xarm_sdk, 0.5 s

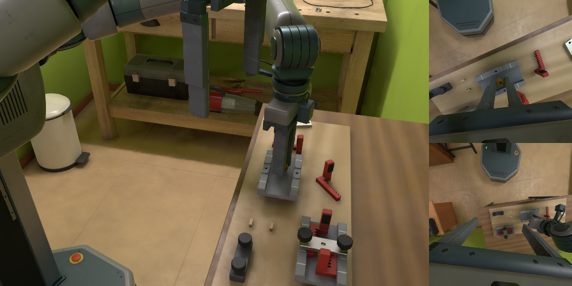R 596 88 351, 0 0 -100, 0 100 0, 128. L 611 297 72, 1 0 -100, -4 100 0, 26. Base. Camera 836 -337 608, -42 69 -59, 85 52 -1
right.set_servo_cartesian([596.3, 88.5, 351.2, -179.9, -0.1, -180.0])
right.set_gripper_position(850)
left.set_servo_cartesian([611.3, 296.8, 72.2, 179.9, 0.4, -177.8])
left.set_gripper_position(172)
base.move(0.0, 0.0, 0.0)

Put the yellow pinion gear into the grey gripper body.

right.set_servo_cartesian([596.3, 88.5, 351.1, -179.9, -0.1, -180.0])
left.set_servo_cartesian([610.5, 296.6, 59.5, 179.9, 0.2, -177.8])
left.set_gripper_position(122)
